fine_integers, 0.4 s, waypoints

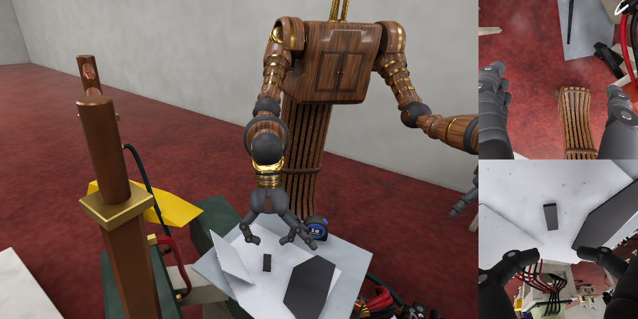R 767 -425 74, 36 3 -93, 25 96 12, 44, tips 0 -32 129, 23 99 132, 0 30 130, -23 100 132. L 699 237 65, 0 0 -100, 0 -100 0, 126, tips 0 76 145, 23 -74 147, 0 -74 147, -23 -74 147. Camera 1209 -582 553, -87 14 -48, 14 99 4
76716,-42494,7374,3839,27520,1085,4395,0,-3178,12923,2303,9917,13178,0,2987,13047,-2303,9978,13168,69868,23662,6535,-31410,0,9,12610,0,7576,14485,2303,-7410,14652,0,-7410,14652,-2303,-7410,14652

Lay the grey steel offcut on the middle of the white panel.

76687,-42549,7508,3838,27530,798,4442,0,-3155,12825,2303,10259,12889,0,3017,13038,-2303,10198,12902,69894,23665,6505,-31411,2,7,12610,0,7576,14485,2303,-7410,14652,0,-7410,14652,-2303,-7410,14652
